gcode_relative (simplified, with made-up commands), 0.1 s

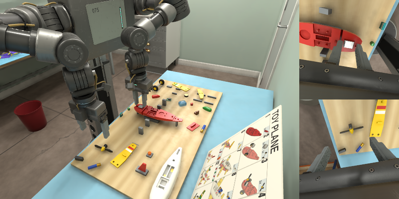R 416 -358 919, 0 0 -100, 97 25 0, 91. L 395 -102 879, 0 0 -100, -98 -18 0, 31. Camera 883 -587 1364, -55 62 -56, 77 64 -4

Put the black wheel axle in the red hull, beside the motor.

T2 G91 G1 X-4.8 Y13.8 Z-0.5 A0.0 B0.0 C-5.4 S30.9
